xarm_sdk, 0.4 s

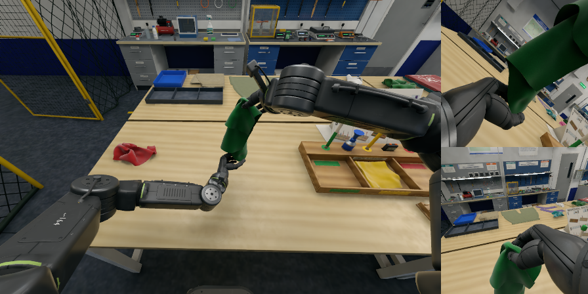R 544 -71 391, 38 58 -72, 84 -54 0, 0, tips 14 40 102, 19 50 105, 4 47 105, -11 43 102, -24 44 92. L 544 -79 164, 44 -90 -7, -90 -44 0, 20, tips 13 -25 104, 17 -57 105, 4 -58 105, -11 -55 102, -23 -57 92. Base. Head 0 45. Camera 136 -1 636, 70 0 -71, 0 -100 0
right.set_servo_cartesian([543.5, -70.6, 390.6, 179.9, -44.0, 57.1])
right.set_gripper_position(0)
right.move_thumb(14.2, 39.8, 101.8)
right.move_index(18.9, 49.7, 105.4)
right.move_middle(3.8, 47.2, 105.2)
right.move_ring(-10.7, 42.8, 101.7)
right.move_little(-23.6, 44.3, 91.8)
left.set_servo_cartesian([543.8, -79.2, 164.3, -177.3, -86.0, -66.5])
left.set_gripper_position(211)
left.move_thumb(12.7, -24.9, 103.9)
left.move_index(17.5, -57.1, 105.1)
left.move_middle(3.6, -58.0, 105.1)
left.move_ring(-10.6, -55.2, 102.1)
left.move_little(-23.0, -57.0, 92.0)
base.move(0.0, 0.0, 0.0)
head.move(0.0, 45.0)

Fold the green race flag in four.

right.set_servo_cartesian([543.5, -70.5, 390.7, 179.9, -44.0, 57.2])
right.set_gripper_position(4)
right.move_thumb(15.1, 51.4, 96.4)
right.move_index(16.7, 38.4, 101.3)
right.move_middle(3.5, 42.6, 102.7)
right.move_ring(-10.7, 42.7, 101.6)
right.move_little(-23.5, 44.3, 91.8)
left.set_gripper_position(143)
left.move_thumb(12.7, -27.6, 103.8)
left.move_index(17.5, -54.0, 105.1)
left.move_middle(3.5, -55.5, 105.1)
left.move_ring(-10.6, -52.5, 102.0)
left.move_little(-23.0, -53.8, 92.0)
